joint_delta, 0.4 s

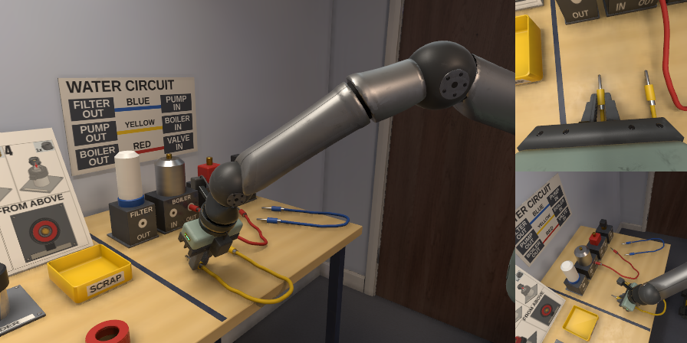R joints -53 65 -16 63 -17 36 66, 630 460 16, 51 -5 -86, -10 -100 0, 13. Torso joints 505. Camera 105 876 386, 64 -73 -26, -75 -66 0

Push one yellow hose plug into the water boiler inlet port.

R516468511517503494477487
